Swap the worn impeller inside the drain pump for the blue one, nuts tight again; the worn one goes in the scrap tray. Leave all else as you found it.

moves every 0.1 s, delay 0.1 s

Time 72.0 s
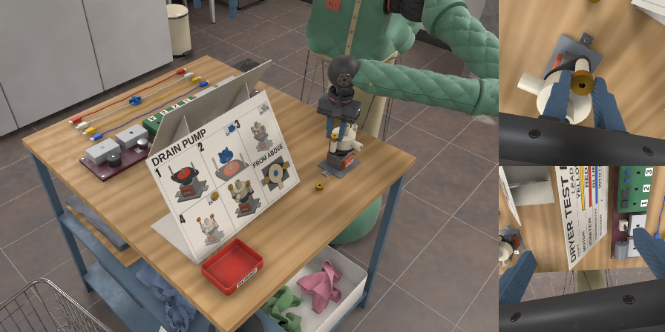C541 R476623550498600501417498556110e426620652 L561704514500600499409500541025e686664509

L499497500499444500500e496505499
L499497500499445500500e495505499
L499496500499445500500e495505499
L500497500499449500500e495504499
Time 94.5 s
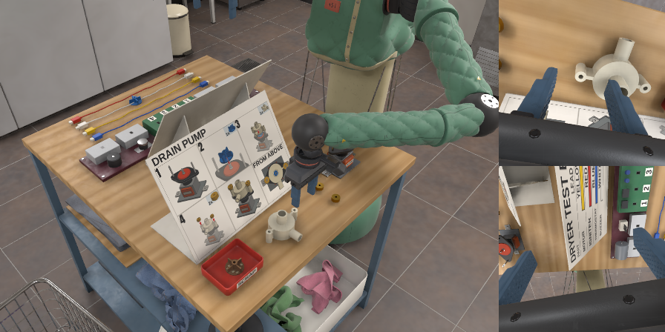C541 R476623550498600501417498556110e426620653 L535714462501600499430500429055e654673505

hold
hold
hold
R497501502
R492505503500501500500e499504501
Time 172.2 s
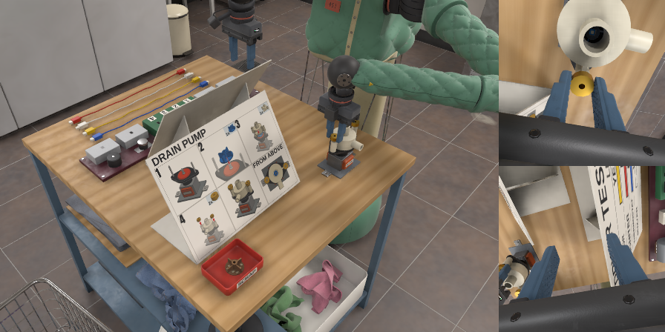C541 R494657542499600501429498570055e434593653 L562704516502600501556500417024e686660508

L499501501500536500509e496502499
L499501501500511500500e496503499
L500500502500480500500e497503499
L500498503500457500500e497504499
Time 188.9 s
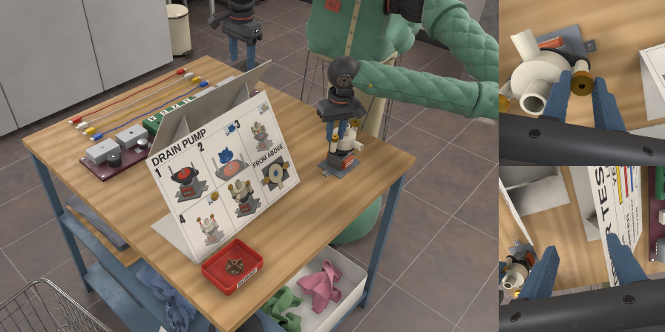C541 R494657542499600501429498570055e435593653 L561705514500600499400500495025e686667509

L499500501500557500500e496499499
L499500501500558500500e497499499
L500500501500558500500e497500499
L500500501500559500500e497500499
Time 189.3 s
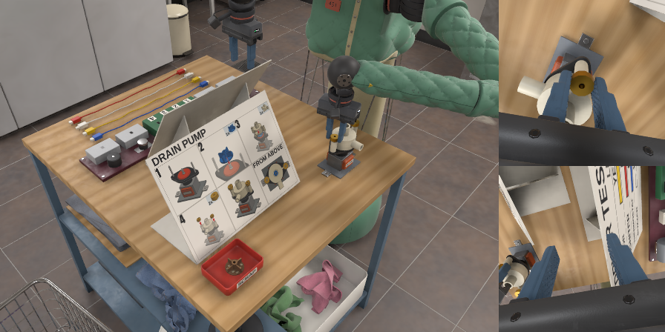C541 R494657542499600501429498570055e434592653 L561705514500600499421500562025e686665509

L500500501500559500500e498499499
L500500501500558500500e497500499
L500500501500559500500e497501499
L500499501500559500500e497499498
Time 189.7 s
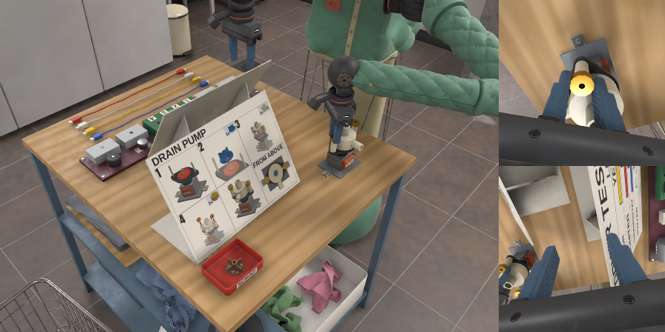C541 R494657542499600501429498570055e434592653 L560705515499600500504500600025e686664509

L499499501500559500500e496499498
L499499501500557500500e496500499
L499499501500557500500e496499499
L500499501500559500500e496499499
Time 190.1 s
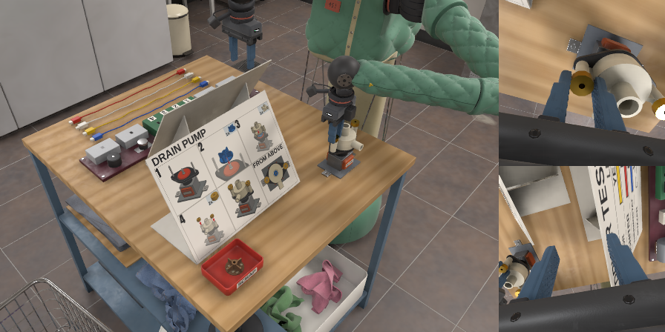C541 R494657542499600501429498570055e435593653 L560705516499600501570500571025e686663509

L500500502500558500500e496500499
L500500502500557500500e496500499
L500500502500557500500e496500499
L500500502500558500500e495500499
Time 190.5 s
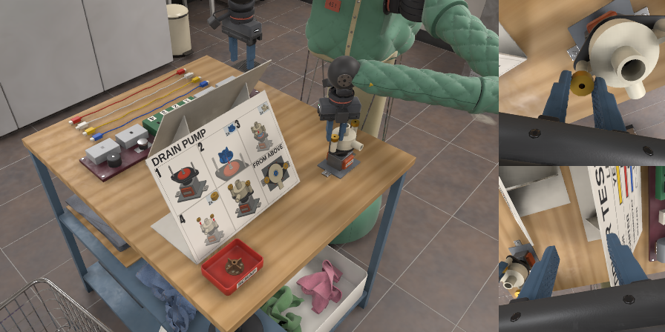C541 R494657542499600501429498570055e434592653 L561705516500600501599500486025e687662509

L500500502500558500500e495500499
L500500502500558500500e495500498
L500500502500558500500e495500498
L500501501500554500514e495501499
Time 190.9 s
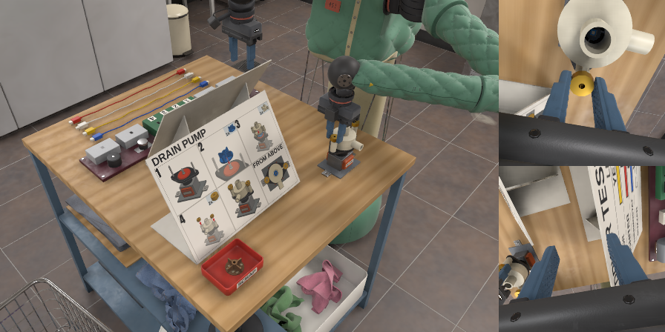C541 R494658542499600501429498570055e435593653 L562705516501600501556500417025e687660508

L500500501500536500509
L500500501500512500500
L499500501500480500500
L499499502500456500500
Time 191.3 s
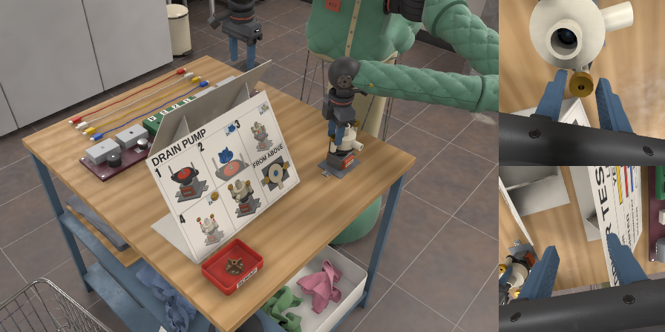C541 R494657542499600501429498570055e434592653 L562706516501600501532500405034e687660509

L500498502500445500500
L500498502500443500500e495503499
L500498502500443499500e494502498
L500498502500443499500e494503498
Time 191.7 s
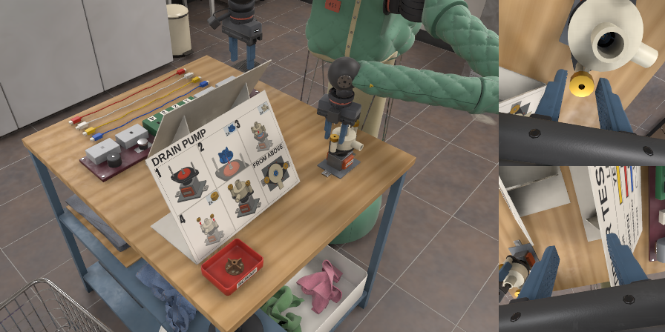C541 R494657542499600501429498570055e434593653 L562705516500600502594500466034e687661509

L499499502500444500500
L499498502500443500500
L500498502500442500500
L500498502500443500500e496504500
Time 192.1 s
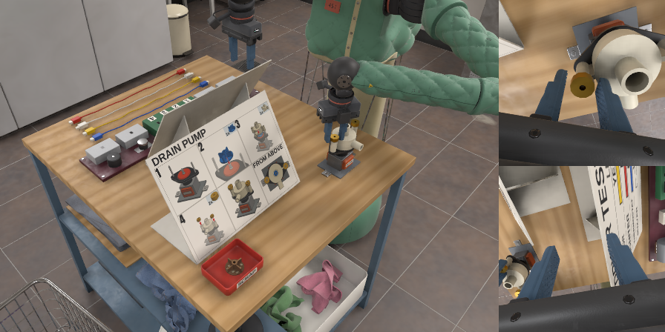C541 R494657542499600501429498570055e435593653 L560705516499600502589500546034e686663509

L500499501500443500500e496502499
L500499501500443500500
L501499502500442499500
L500497501500443499500
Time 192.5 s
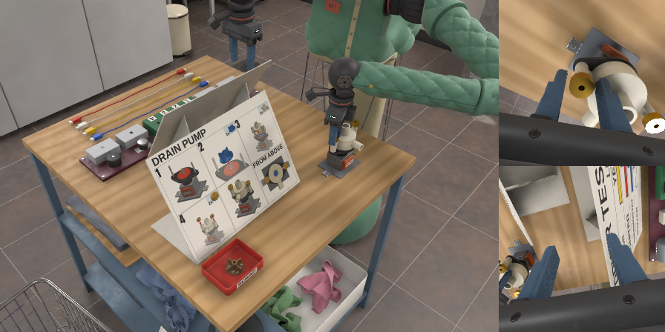C541 R494657542499600501429498570055e435593653 L560705516498600500525500597034e687664509

L499499501500443500500
L500499502500442500500e496504500
L500498502500442500500e496503500
L500498501500443500500e495504499
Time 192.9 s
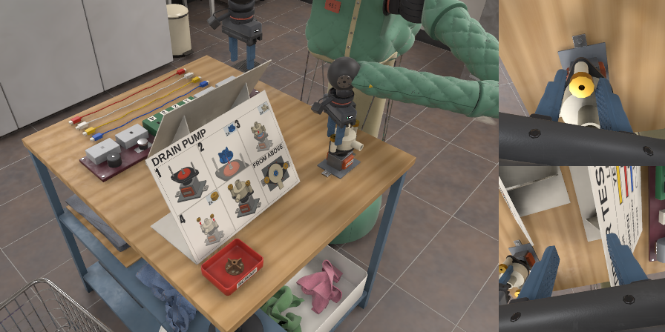C541 R494657542499600501429498570055e435593653 L560705515499600499454500589034e686665509

L500499501500444500500e495506499
L500498501500442500500e495505499
L499497501500442500500
L500499502500442500500
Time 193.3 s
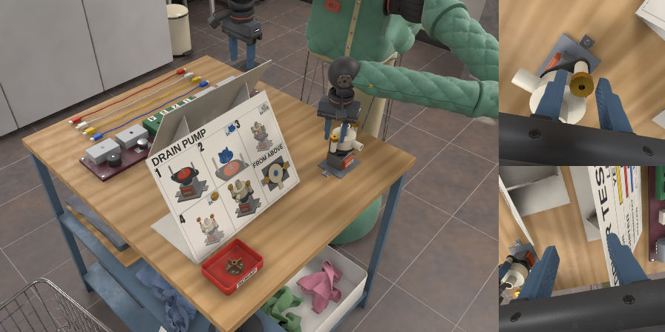C541 R494657542499600501429498570055e435593653 L561705514500600499403500525034e686666509

L500498502500443500500
L500499502500443500500
L499499501500442500500e494503499
L499498501500446500485e494503499
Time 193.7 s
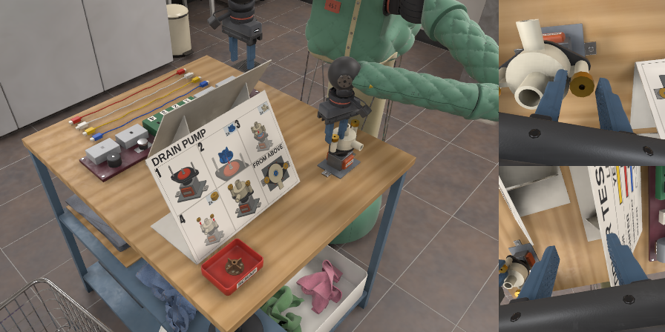C541 R494657542499600501429498570055e435593653 L562705514501600499416500445034e686668509

L500498501500466500500
L500499502500486500500
hold
hold
